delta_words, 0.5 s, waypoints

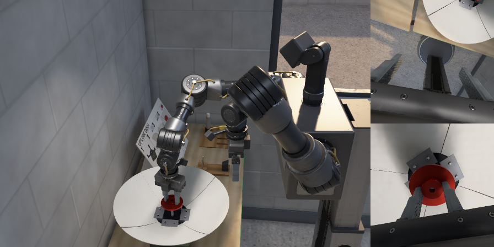R -94 1161 1264, 1 100 0, 90 -1 -44, 38. L 131 881 1111, 0 100 0, 6 0 100, 110. Base. Camera 1351, -2 54 84, 100 3 0

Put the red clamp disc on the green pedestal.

R left 3 down 16 near 7 tipaway 0 close 37 L right 1 away 1 B500500500
